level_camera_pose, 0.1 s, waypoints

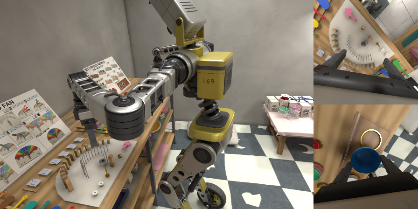R -20 442 1390, 0 100 0, 92 0 39, 85. L -274 381 593, 0 100 0, 29 0 -96, 110. Base. Camera 552, -4 43 90, 100 9 0
R495611597500600500592500539085 L432595398500600500529500404110 B500500500

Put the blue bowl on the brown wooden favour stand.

R498612607500600500594500535077 L432595398500600500528500404110
